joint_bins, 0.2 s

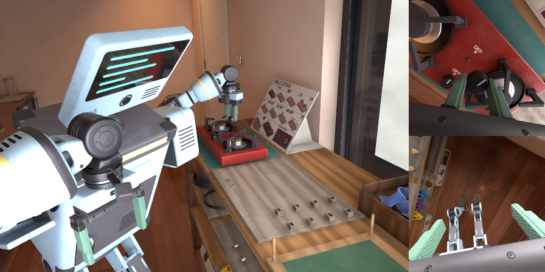R joints 139 45 -77 125 -61 103 -95, 352 -175 1110, 0 0 -100, 0 -100 0, 110. L joints -60 43 113 87 86 -115 33, -7 736 1051, 1 0 -100, 99 -10 1, 33. Torso joints 403. Base. Camera 818 -445 1479, -61 72 -33, 78 62 -8

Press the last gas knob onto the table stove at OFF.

128 128 128 128 128 128 128 255 136 123 114 125 120 138 134 0 128 128 128 128
